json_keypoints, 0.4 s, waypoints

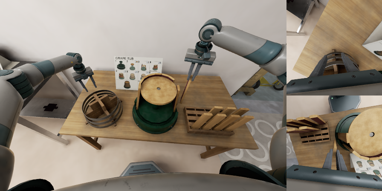R 585 -327 345, 0 -5 -100, 42 90 -4, 14. L 743 365 144, -4 -3 -100, 55 -84 0, 60. Base. Head -5 52. Camera 133 -6 784, 61 -5 -79, -8 -100 0
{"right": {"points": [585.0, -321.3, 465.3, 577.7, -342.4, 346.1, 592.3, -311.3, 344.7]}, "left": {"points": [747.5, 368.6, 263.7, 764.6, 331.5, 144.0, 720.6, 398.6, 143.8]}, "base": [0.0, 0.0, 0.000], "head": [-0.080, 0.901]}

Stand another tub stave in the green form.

{"right": {"points": [600.2, -280.5, 458.4, 603.7, -297.1, 339.2, 600.2, -277.4, 338.0]}, "left": {"points": [747.1, 368.4, 264.1, 764.2, 331.4, 144.3, 720.2, 398.5, 144.1]}, "base": [0.1, 0.1, 0.000]}
